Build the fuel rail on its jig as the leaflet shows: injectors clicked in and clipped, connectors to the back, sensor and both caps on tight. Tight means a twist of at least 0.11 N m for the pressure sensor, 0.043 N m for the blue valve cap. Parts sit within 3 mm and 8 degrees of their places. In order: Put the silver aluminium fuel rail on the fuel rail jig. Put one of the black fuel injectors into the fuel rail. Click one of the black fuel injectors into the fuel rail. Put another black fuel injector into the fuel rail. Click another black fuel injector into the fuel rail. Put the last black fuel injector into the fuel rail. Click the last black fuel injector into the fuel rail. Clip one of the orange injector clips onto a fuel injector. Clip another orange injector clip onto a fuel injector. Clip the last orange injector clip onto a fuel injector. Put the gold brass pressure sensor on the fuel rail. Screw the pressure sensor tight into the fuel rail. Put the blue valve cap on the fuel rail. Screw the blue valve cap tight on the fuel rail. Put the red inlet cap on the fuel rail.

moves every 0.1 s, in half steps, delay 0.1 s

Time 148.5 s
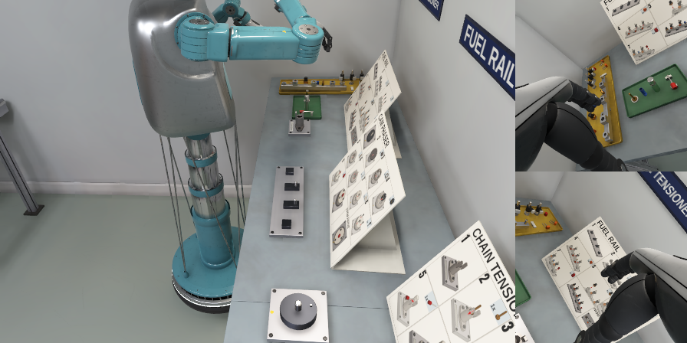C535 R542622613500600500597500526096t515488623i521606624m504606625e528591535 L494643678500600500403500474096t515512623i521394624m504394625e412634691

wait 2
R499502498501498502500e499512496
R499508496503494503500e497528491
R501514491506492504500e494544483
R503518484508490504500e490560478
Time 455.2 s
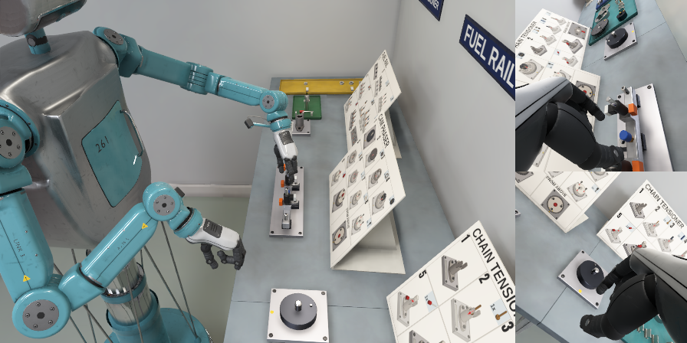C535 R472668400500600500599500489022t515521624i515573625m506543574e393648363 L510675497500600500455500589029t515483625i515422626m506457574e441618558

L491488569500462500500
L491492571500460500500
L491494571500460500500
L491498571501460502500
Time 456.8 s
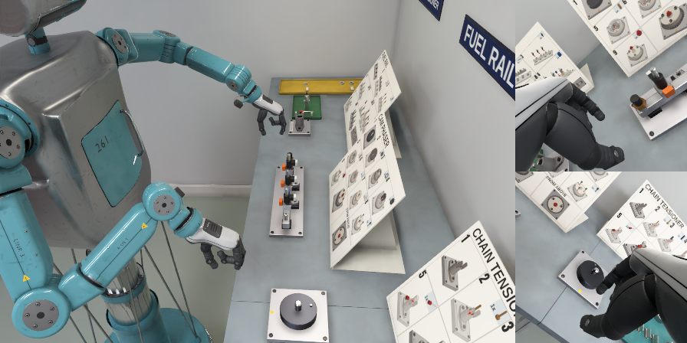C535 R472668400500600500599500489022t515521624i515573625m506543574e393648363 L502672557499600499400499493029t515483625i515422626m506456574e414601583

L489500572502458499500
L490500574500458500500
L490502574500460500500
L489502572501460502500
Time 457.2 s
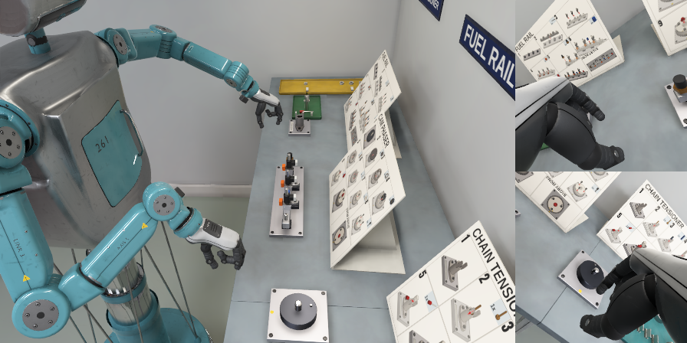C535 R472668400500600500599500489022t515521624i515573625m506543574e393648363 L500672570500600499405500468029t515483625i515422626m506456574e412598584

L489500572503460501500
L492500573502460499500
L492500573500458500500
L489500572500458500500e506498500
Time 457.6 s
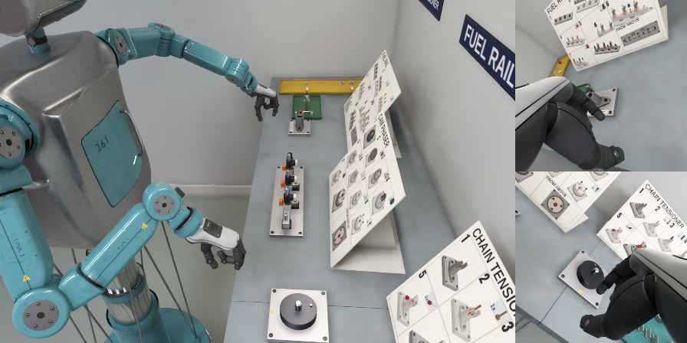C535 R472668400500600500599500489022t515521624i515573625m506543574e393648363 L498672587500600499421500439029t515483625i515422626m506456574e411597585

L489500572501460502500
L490500574503460501500
L491502571502460499500
L492500567502462499500
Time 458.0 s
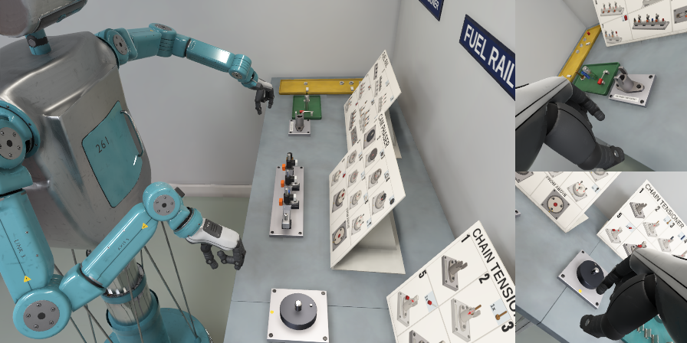C535 R472668400500600500599500489022t515521624i515573625m506543574e393648363 L496672602499600499442499418029t515483625i515422626m506456574e413598584

L492500560500466500500
L495500544500474500500
L497500527500484500500
L498500513
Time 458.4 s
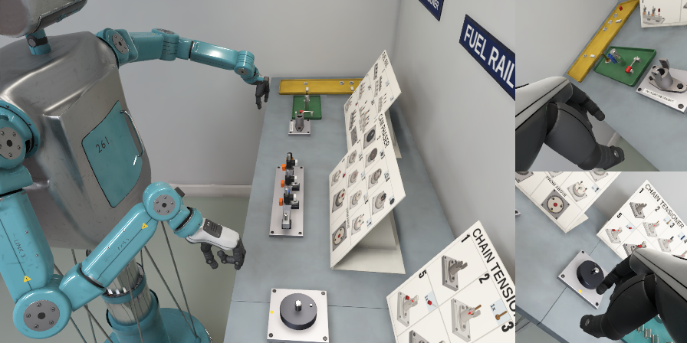C535 R472668400500600500599500489022t515521624i515573625m506543574e393648363 L494672613500600499461499408029t515483625i515422626m506456574e415601582

hold
hold
hold
B500501500
B500504499
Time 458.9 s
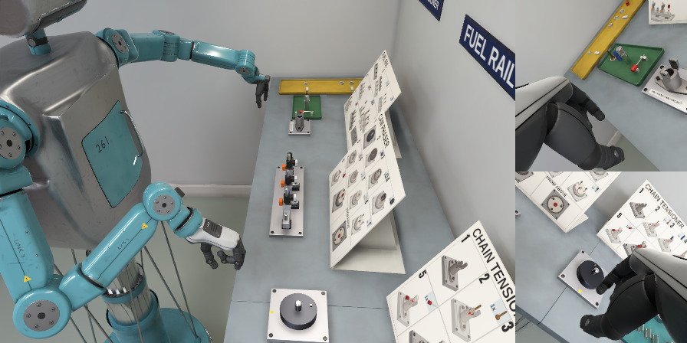C535 R472668400500600500599500489022t515521624i515573625m506543574e393648363 L494672615500600499463499407029t515483625i515422626m506456574e415601582

B500509497
B501515494
B501521492
B501527491
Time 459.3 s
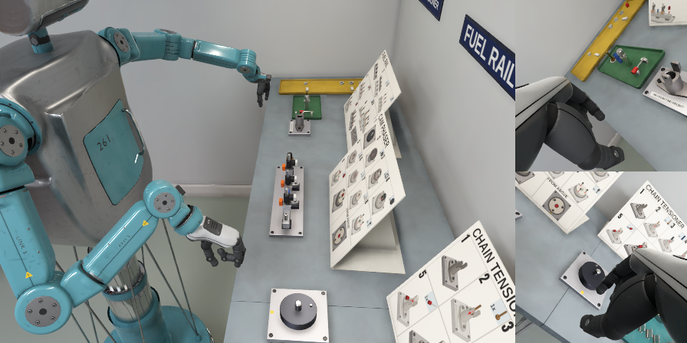C535 R472668404500600500599500487022t515521624i515573625m506543574e393648369 L497672618500600499462499408029t515483625i515422626m506456574e418601588

B500532489
B501537487
B501542485
B501547483
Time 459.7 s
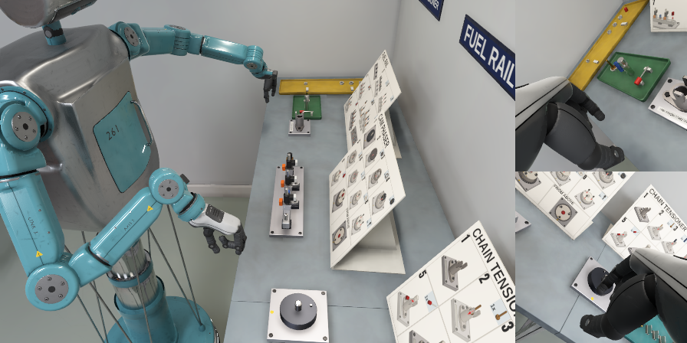C535 R472668415500600500599500484022t515521624i515573625m506543574e392648384 L504672628500600499458499409029t515483625i515422626m506456574e426601602

B502551481
B502555480
B502559479
B502562478
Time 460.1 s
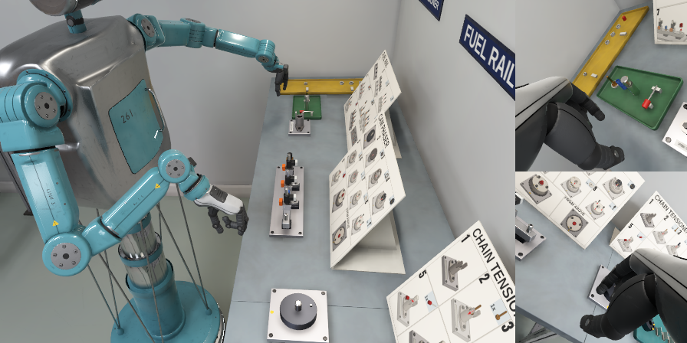C535 R473668430500600500598500479022t515521624i515573625m506543574e391648401 L516672641500600499454499411029t515483625i515422626m506456574e435601617

B503564477
B503567476
B503569475
B502571475
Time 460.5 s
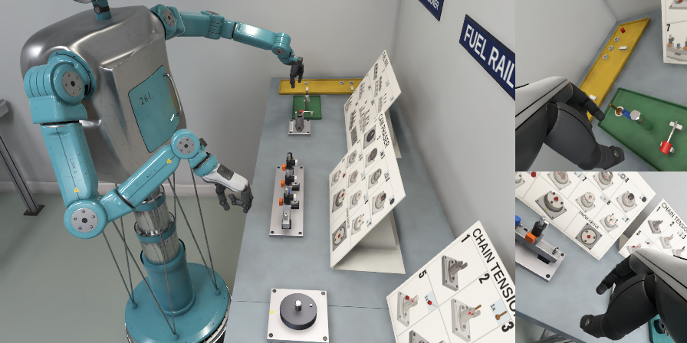C535 R476668454500600500596500471022t515521624i515573625m506543574e393648435 L536672661500600499447499415029t515483625i515422626m506456574e456601647

B502572475
B503573474
B503573473
B503573474
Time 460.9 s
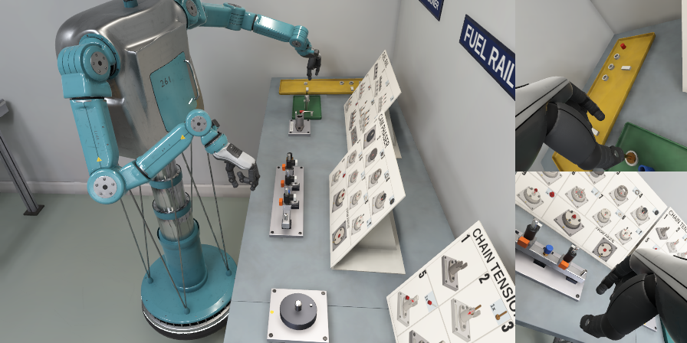C535 R481668475500600500593500465022t515521624i515573625m506543574e395648458 L555672677500600499441499419029t515483625i515422626m506456574e471601665

B503572474
B503571475
B503569475
B503567476
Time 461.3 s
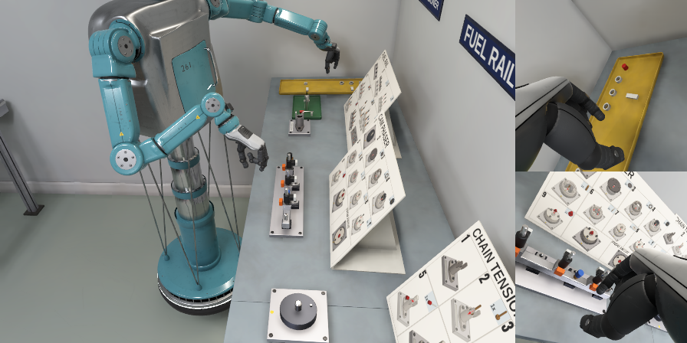C535 R488668501500600500590500456022t515521624i515573625m506543574e403648495 L580672696499600499434499425029t515483625i515422626m506456574e498601694

B502564477
B502562478
B502559479
B502555480
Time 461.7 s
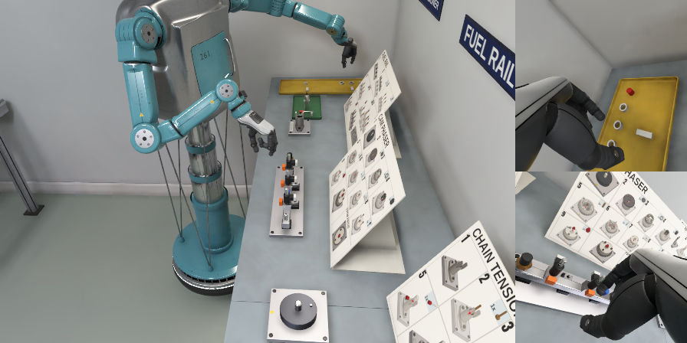C535 R496668521500600500587500450022t515521624i515573625m506543574e410648520 L601672709499600499429499430029t515483625i515422626m506456574e519601712

B502550482
L499500498502500499500 B501546484
B501542485
B501537487
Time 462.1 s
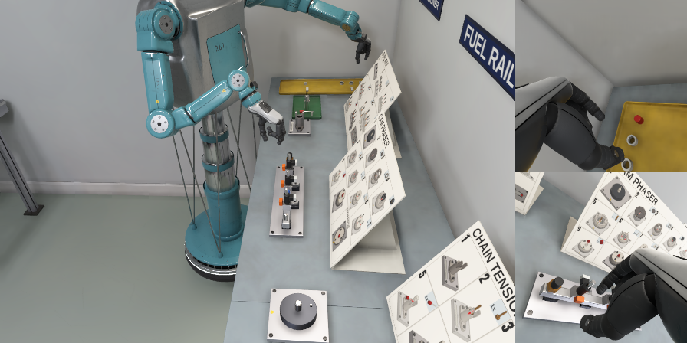C535 R502668534500600500584500446022t515521624i515573625m506543574e415648535 L617672717499600500426499433029t515483625i515422626m506456574e532602722

B501531489
B501526490
B501521492
L497498499 B500515495
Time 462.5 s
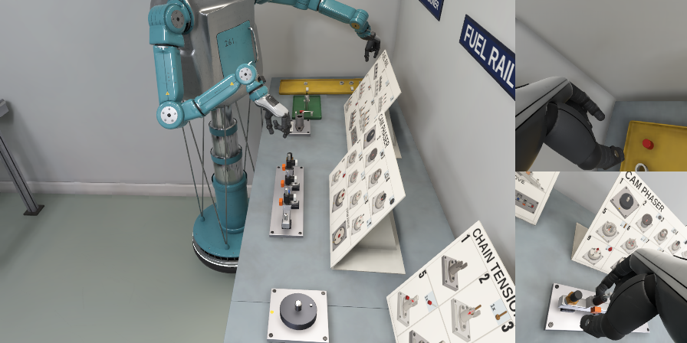C535 R508668544500600500582500443022t515521624i515573625m506543574e421648550 L629673722500600500423500436029t515483625i515422626m506456574e545602732

B500509497
hold
hold
hold
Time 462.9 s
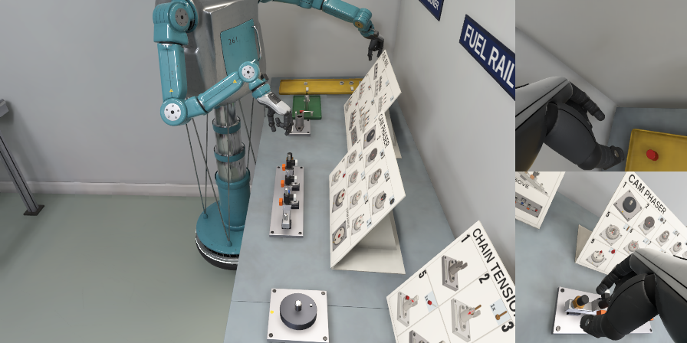C535 R509668547500600500581500442022t515521624i515573625m506543574e422648552 L632673724500600500423500437029t515483625i515422626m506456574e547601733

hold
hold
hold
hold
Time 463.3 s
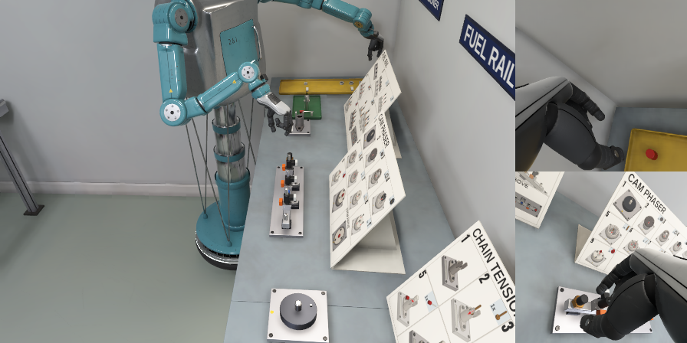C535 R509668547500600500581500442022t515521624i515573625m506543574e422648552 L631672723500600500423500437029t515483625i515422626m506456574e547601733

L495542491
L491582482
L491582482
L494552489
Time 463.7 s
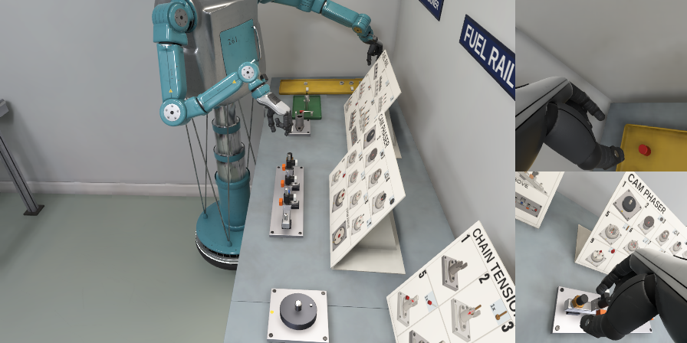C535 R509668547500600500581500442022t515521624i515573625m506543574e422648552 L630681722499600500423499437029t515483625i515422626m506456574e547606731

L496524495
hold
hold
hold
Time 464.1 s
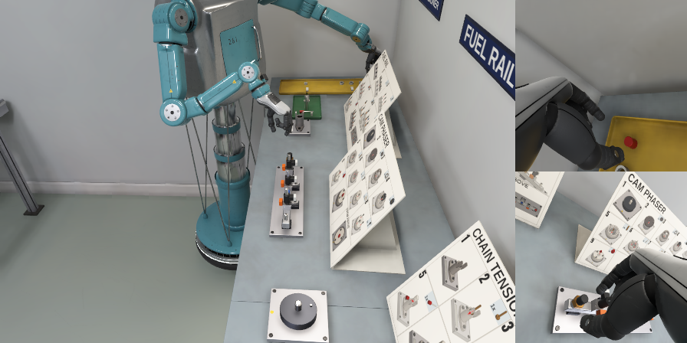C535 R509668547500600500581500442022t515521624i515573625m506543574e422648552 L630687720500600500423500437029t515483625i515422626m506456574e547611728

hold
hold
hold
L500498500
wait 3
L500516500500498500500t500493500i500506500
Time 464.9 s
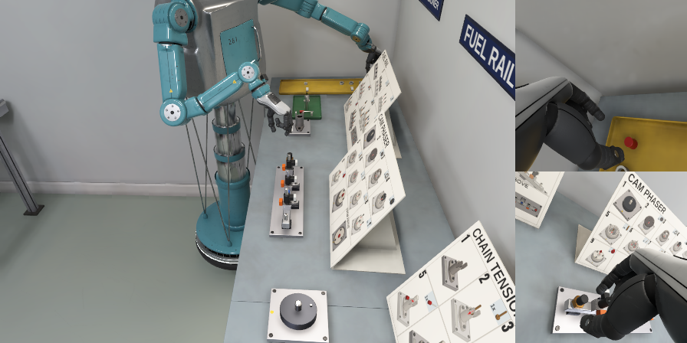C535 R509668547500600500581500442022t515521624i515573625m506543574e422648552 L630687720500600500423500437029t515483625i515422626m506456574e547610728

L500532500
L501546497t500493500i500506500
L500552500t500494500i500506500
L500550500499500498500t500495500i500506500
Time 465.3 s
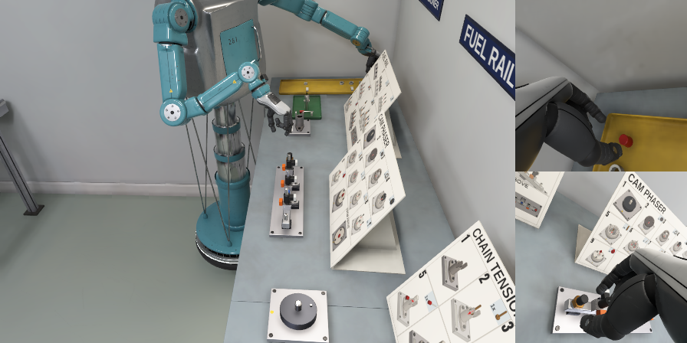C535 R509668547500600500581500442022t515521624i515573625m506543574e422648552 L630694720499600500423500436019t515477625i515428626m506456574e547616724

L500544500t500495500i500507500
L500530500t500495500i500507500
L500520500t500495500i500507500
Lt500495500i501507500
